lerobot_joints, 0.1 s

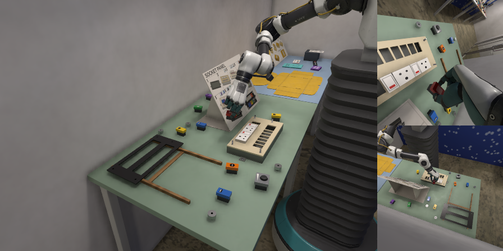R joints -30 64 119 31 -50 2, 345 -444 131, -1 -40 -92, 88 44 -19, 10, tips 15 28 124, 16 63 126, 7 45 63, -11 43 56, -22 42 51. Torso joints 440. Base. Camera 1180 21 599, -67 -57 -48, -63 77 -4
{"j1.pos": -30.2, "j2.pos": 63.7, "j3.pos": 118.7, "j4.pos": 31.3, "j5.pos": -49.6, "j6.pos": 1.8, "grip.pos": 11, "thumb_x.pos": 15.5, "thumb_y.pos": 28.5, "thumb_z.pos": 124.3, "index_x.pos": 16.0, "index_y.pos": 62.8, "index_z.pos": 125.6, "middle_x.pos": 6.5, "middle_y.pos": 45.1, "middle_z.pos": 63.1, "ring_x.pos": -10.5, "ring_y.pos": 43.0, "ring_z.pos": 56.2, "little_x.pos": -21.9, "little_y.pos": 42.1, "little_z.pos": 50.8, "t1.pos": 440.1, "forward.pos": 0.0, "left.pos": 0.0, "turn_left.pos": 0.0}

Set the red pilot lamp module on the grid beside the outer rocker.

{"j1.pos": -34.3, "j2.pos": 61.5, "j3.pos": 122.4, "j4.pos": 25.7, "j5.pos": -47.8, "j6.pos": 8.0, "grip.pos": 0, "thumb_x.pos": 17.4, "thumb_y.pos": 49.1, "thumb_z.pos": 118.1, "index_x.pos": 18.5, "index_y.pos": 41.6, "index_z.pos": 118.3, "middle_x.pos": 6.5, "middle_y.pos": 45.1, "middle_z.pos": 63.1, "ring_x.pos": -10.8, "ring_y.pos": 43.3, "ring_z.pos": 56.1, "little_x.pos": -21.5, "little_y.pos": 42.1, "little_z.pos": 50.7, "t1.pos": 440.0, "forward.pos": 0.0, "left.pos": 0.0, "turn_left.pos": 0.0}
